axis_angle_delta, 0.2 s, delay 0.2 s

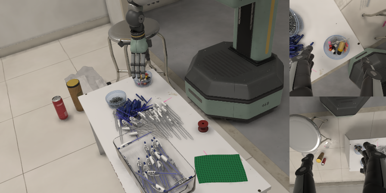R 442 -105 722, 0 0 -100, 0 100 0, 126, tips 0 -75 145, 23 74 147, 0 74 147, -23 74 147. L 579 84 488, 0 1 -100, -67 -75 -1, 126, tips 0 74 145, 23 -73 148, 0 -72 147, -23 -74 146. Camera 977 1178 1209, -26 -75 -61, -90 42 -14

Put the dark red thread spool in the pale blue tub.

right position: 0.0 0.0 0.0; rotation: 0.60 0.80 -0.01 0.1
left position: -0.3 2.4 0.1; rotation: -0.01 -0.02 1.00 3.6; gripper: 11.4; thumb: 0.0 -0.8 0.0; index: 0.0 0.8 -0.1; middle: 0.0 0.8 0.0; ring: 0.0 1.0 0.1
